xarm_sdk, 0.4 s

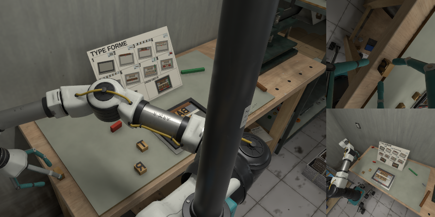R 517 140 37, 2 -50 -87, 4 -87 50, 61, tips 0 -37 200, 32 19 199, -32 19 200. Base. Camera -116 242 854, 53 -52 -67, -66 -75 5
arm.set_servo_cartesian([517.2, 139.5, 37.1, 150.1, 0.1, 2.5])
arm.set_gripper_position(298)
arm.move_thumb(0.0, -37.0, 199.8)
arm.move_index(32.0, 18.5, 199.1)
arm.move_middle(-32.4, 18.7, 200.1)
base.move(0.0, 0.0, 0.0)

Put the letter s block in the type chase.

arm.set_servo_cartesian([516.7, 127.5, 14.3, 150.1, 0.1, 2.5])
arm.set_gripper_position(299)
arm.move_thumb(0.0, -36.9, 199.3)
arm.move_index(31.6, 19.2, 199.1)
arm.move_middle(-32.5, 18.4, 200.3)
